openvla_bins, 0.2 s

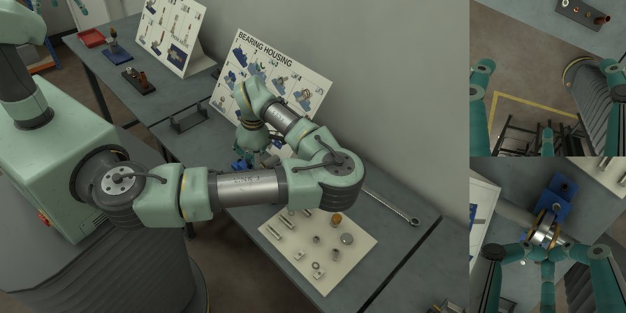R 53 11 908, 5 64 77, -76 53 -39, 2, tips 0 -11 132, 7 4 132, -7 4 131. L -586 -485 1057, 0 67 74, 100 -3 3, 142, tips 0 82 147, 71 -41 147, -71 -41 147. Base. Camera 792, 0 -67 -75

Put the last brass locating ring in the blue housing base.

129 131 131 128 128 127 0 128 128 128 128 128 128 128 128 128 128 128 128 128 128 128 255 128 128 128 128 128 128 128 128 128 128 128 128
